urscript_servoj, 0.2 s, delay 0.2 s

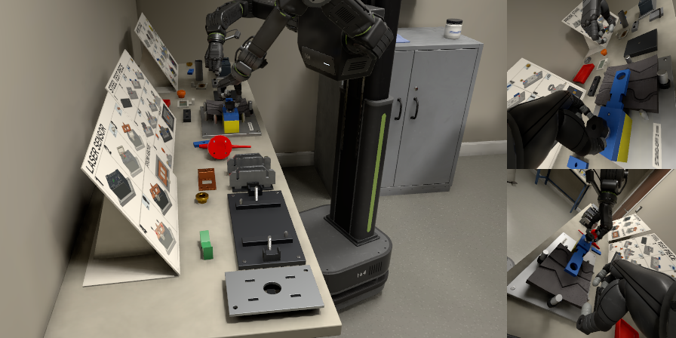R joints 115 85 -118 129 100 -51 -18, 398 -246 136, 0 -1 -100, 53 85 -1, 20, tips 13 17 90, 14 62 92, 5 37 62, -8 34 56, -18 33 50. L joints 130 9 -146 114 62 -3 68, 456 -22 108, -1 -1 -100, -49 87 0, 22, tips 13 -16 104, 13 -63 105, 5 -38 59, -8 -33 54, -18 -33 48. Torso joints 681. Base. Camera 1083 1339 644, -41 -78 -47, -89 47 0
servoj([2.0145, 1.4754, -2.0597, 2.2529, 1.7515, -0.8886, -0.3094]) # right
rq_move(191) # right
set_thumb([0.013, 0.017, 0.090]) # right
set_index([0.014, 0.062, 0.092]) # right
set_middle([0.005, 0.037, 0.062]) # right
set_ring([-0.008, 0.034, 0.056]) # right
set_little([-0.018, 0.033, 0.050]) # right
servoj([2.2768, 0.1536, -2.5419, 1.9812, 1.0848, -0.0570, 1.1837]) # left
rq_move(185) # left
set_thumb([0.013, -0.016, 0.104]) # left
set_index([0.013, -0.063, 0.105]) # left
set_middle([0.005, -0.038, 0.059]) # left
set_ring([-0.008, -0.033, 0.054]) # left
set_little([-0.018, -0.033, 0.048]) # left
set_torso([0.681])
set_base([0.000, 0.000, 0.0000])

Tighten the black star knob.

set_little([-0.017, 0.033, 0.050]) # right
servoj([2.2774, 0.1523, -2.5424, 1.9806, 1.0855, -0.0560, 1.1840]) # left
rq_move(239) # left
set_thumb([0.004, -0.031, 0.103]) # left
set_index([0.022, -0.049, 0.103]) # left
set_ring([-0.008, -0.033, 0.053]) # left
